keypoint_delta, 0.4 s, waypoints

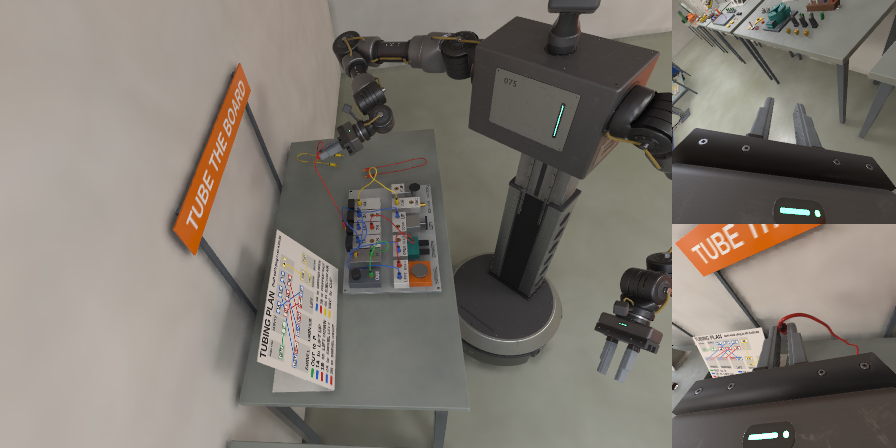R -190 821 953, -93 27 -26, -23 14 96, 11. L 441 996 301, -49 45 -75, -47 59 66, 28. Base. Camera 2083, -14 77 62, 98 18 0

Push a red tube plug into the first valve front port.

R512515493501510506505507485 L500501499 B500500500
